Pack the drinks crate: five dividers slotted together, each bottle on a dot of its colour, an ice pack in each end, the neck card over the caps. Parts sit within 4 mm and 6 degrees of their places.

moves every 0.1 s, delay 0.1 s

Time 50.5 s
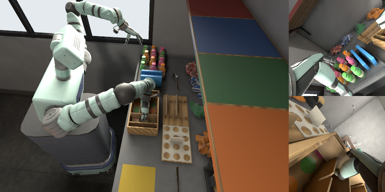C551 R501707375484596479492478403000t512536603i519544606m503545606e481626356 L484649482501600500400501492081t513510603i518411604m503410605e391605508

Rt503519491i498484493m501491495
Rt501507498i499494498m500497499
Rt500499500i501500500m500501500
Rt501499500i501501500m500501500
Rt501498500i501502500m500502500
Rt500498499i500502499m500502499
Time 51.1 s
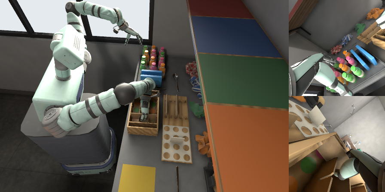C551 R501708375484596479492478403001t512534603i518546607m503547606e481626356 L484649482501600500400501492081t513510603i518411604m503410605e391605508

Rt500494500i500507499m500507499
Rt500492501m501506499
Rm501504500
Rt501497501i499502500
hold
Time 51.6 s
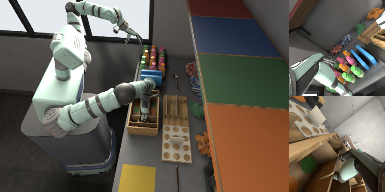C551 R501708375484596479492477403015t512526604i518553605m503553606e481626356 L484649482501600500400501492081t513510603i518411604m503410605e391605508

hold
R499495499i500498499m500499499
R499489499t501507498i500494498m500496498
R499481499t500500501i500499500m500499500e498492496
R498475499t501507498i500495499m500497499
R499472499t501514495i499491497m500495498
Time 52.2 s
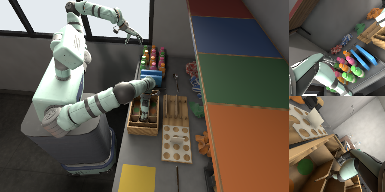C551 R501703375484596479492477403008t513529603i518549604m504551604e481623355 L484649482501600500400501492081t513510603i518411604m503410605e391605508

R501472499t500499501i500501501m500500501
R504476501501497500500t500501500i500501500m500500501
R507482503501492500500t499492503i501506502m500503502
R511489506501488499500
R516495508502485499500
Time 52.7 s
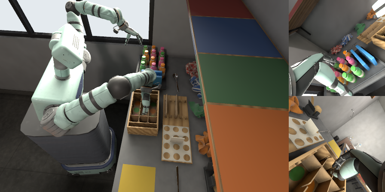C551 R503690376485597479497479402005t513532603i517549604m504550605e477614355 L484649482501600500400501492081t513510603i518411604m503410605e391605508

R517497508502483499500m500501500
R517498508502483499500
R517498508502483499500
R518498508502482498500
R518498508503482498500
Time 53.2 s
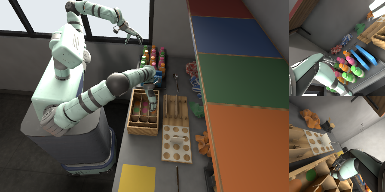C551 R515689382493598479531482407011t512528604i518551605m504551605e476613358 L484649482501600500400501492081t513510603i518411604m503410605e391605508

R518498508503483499500
R518498507502483499500
R518498508502482499500
R517498508503482499500
R517498508503483498500
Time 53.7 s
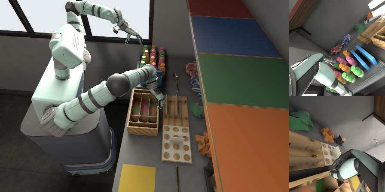C551 R525689386500598481557484419011t512528604i518551605m504551605e476614356 L484649482501600500400501492081t513510603i518411604m503410605e391605508

R518498508503483498500
R518498508503482499500
R518498508502482499500
R519498507502483499500
R519499507503483499500
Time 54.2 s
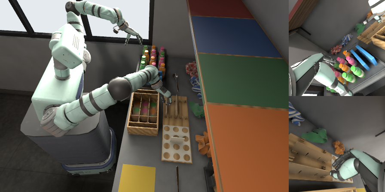C551 R536688391507599487581486442011t512528604i518551605m504551605e478615352 L484649482501600500400501492081t513510603i518411604m503410605e391605508

R519499508503483498500
R519498507503483499500
R518498506503483499500
R516502504503485499500
R515507502502487499500
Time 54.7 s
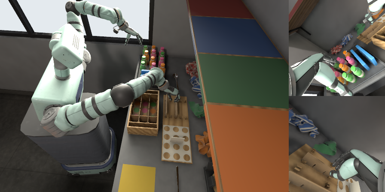C551 R547688397512599494595487471011t512528604i518551605m504551605e481619347 L484649482501600500400501492081t513510603i518411604m503410605e391605508

R513512500501490499500
R510514499501492500500
R507511499501495500500
R504507498501497500500
hold
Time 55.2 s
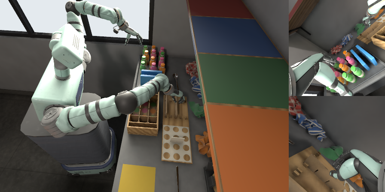C551 R555695398512599498598487488011t512528604i518551605m504551605e484627344 L484649482501600500400501492081t513510603i518411604m503410605e391605508

hold
R499498499
hold
R499499499
R499501499500500499500
R498502499
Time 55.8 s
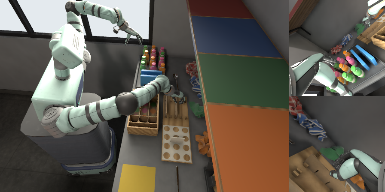C551 R555695397512599498599487489011t512528604i518551605m504551605e484627344 L484649482501600500400501492081t513510603i518411604m503410605e391605508

R497505499
R498507499500499499500
R498508499
R498508499
R499506499
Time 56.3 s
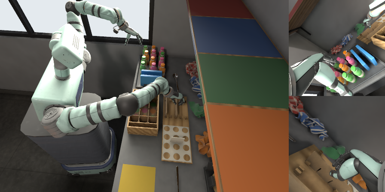C551 R555699398514599498598486490011t512528604i518551605m504551605e485629344 L484649482501600500400501492081t513510603i518411604m503410605e391605508

R499503498
hold
hold
hold
Rt500505500i500495500m500495500
hold
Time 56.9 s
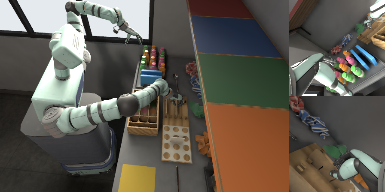C551 R555702397514599498598486490011t512528604i518551605m504551605e485630344 L484649482501600500400501492081t513510603i518411604m503410605e391605508

Rt500505500i500495500m500495500
Rt500505500i500494500m500494500
Rt500505500i500495500m500495500
Rt501506498i499496498m500498499
R499499499t502518492i499489494m500495496
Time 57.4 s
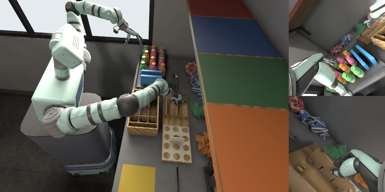C551 R555701397514599498598486490000t512532605i518545606m503545606e485630344 L484649482501600500400501492081t513510603i518411604m503410605e391605508

Rt504528484i498484490m501492494
Rt504529484i498482490m501491494
R499497499i497481490m501489494
R499494499
R499489500
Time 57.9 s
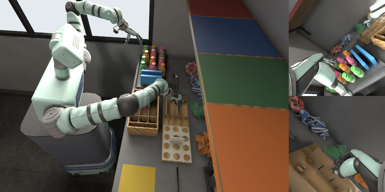C551 R555701397514599498598486490000t513536604i519545605m505545605e485630344 L484649482501600500400501492081t513510603i518411604m503410605e391605508

R499484500
R499478499
R499472498
R497469498500502500500
R495467499500504500500
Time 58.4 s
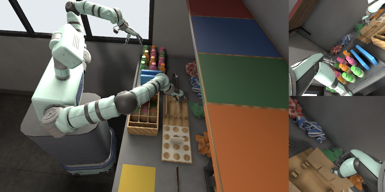C551 R555690397514599498598486489000t513535604i519545605m506545605e484624343 L484649482501600500400501492081t513510603i518411604m503410605e391605508

R491470500500507500500
R487476500500512500500
R483483498500516500500
R480491497500517500500
R479497496499517499500
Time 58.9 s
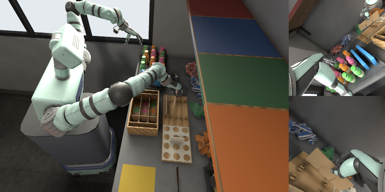C551 R548678397514599496594486469000t513535604i519545605m506545605e479615346 L484649482501600500400501492081t513510603i518411604m503410605e391605508

R480499495499518499500
R480499495499518500500
R478500496499517500500
R478500495499518500500
R479500495499518500500
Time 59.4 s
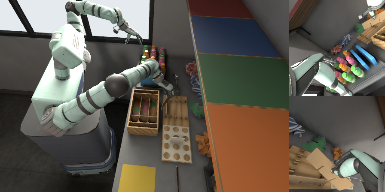C551 R537678395512599490578484440000t513535604i519544605m506545605e476610353 L484649482501600500400501492081t513510603i518411604m503410605e391605508

R479500496499517500500
R478500495499517500500t505527485m498488493e498503512
R479500494499518500500
R480500494499518500500
R480500494499518500500
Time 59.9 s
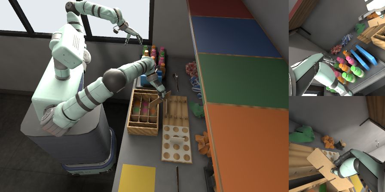C551 R524679392509598485551483416000t513535604i519545605m505545605e472609360 L484649482501600500400501492081t513510603i518411604m503410605e391605508

R479500495499518500500
R479500495499518500500
R480501494499517500500
R479501494499517500500
R479500494499518500500
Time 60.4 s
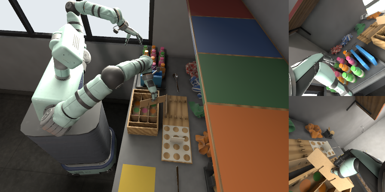C551 R512679390504598481520481404000t513535604i518545605m505545605e471609363 L484649482501600500400501492081t513510603i518411604m503410605e391605508

R480500494500517500500
R481500494500516500500
R484499494499514501500
R489499496499510501500
R493499498500505500500
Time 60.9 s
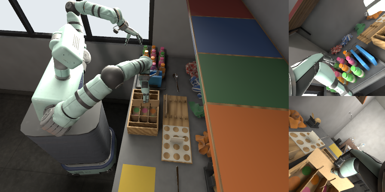C551 R504680388499598480495480402000t513535604i518545605m505545605e471609363 L484649482501600500400501492081t513510603i518411604m503410605e391605508

R497499498500502500500
hold
hold
R498500499501500500500
R498501499
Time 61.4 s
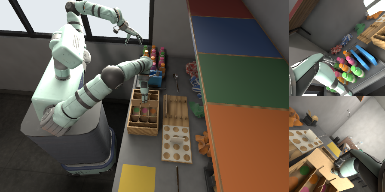C551 R503680388498598480492480402000t513535604i518545605m505545605e471609363 L484649482501600500400501492081t513510603i518411604m503410605e391605508

R499501500501500500500
R499502500501500500500
R498503500501500500500
R498503500502501500500
R499502500
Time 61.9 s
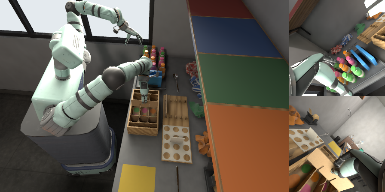C551 R503682388498598482491482402000t513535604i518545605m505545605e472610362 L484649482501600500400501492081t513510603i518411604m503410605e391605508

R499502499
R498502499
hold
R499499499
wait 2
R499499499
